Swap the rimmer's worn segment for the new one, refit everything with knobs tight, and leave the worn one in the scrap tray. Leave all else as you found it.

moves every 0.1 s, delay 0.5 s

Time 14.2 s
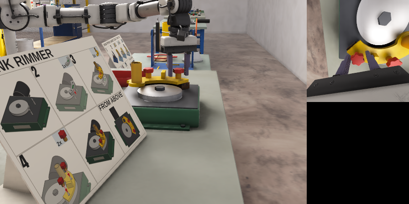C517 R521564531500600500403500476045e460518595

R500500500501562500500
R500500500500562500500
R500501500500562500500
R500500500501562500500
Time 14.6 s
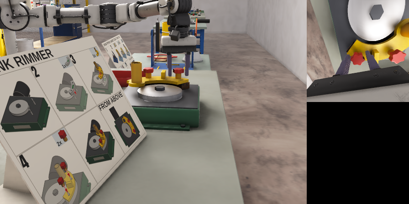C517 R521564531500600500402500518045e460517596

R500500500501562500500
R500500500501562500500
R500500500500562500500
R500500500500562500500
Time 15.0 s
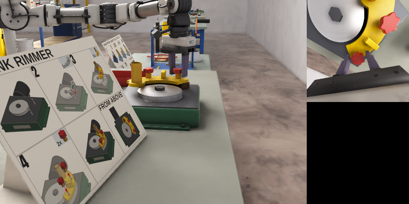C517 R521563531500600500451501587045e459518596

R500500500501562500500
R500500500501562500500
R500500500501562500500
R500500500500561500500
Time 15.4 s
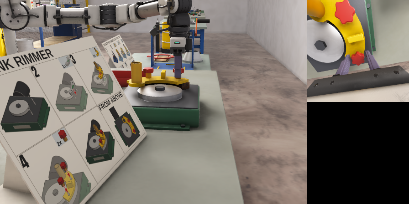C517 R521563531500600500535500594045e460519596

R500500500500562500500
R500500500500562500500
R500500500501562500500
R500500500501562500500
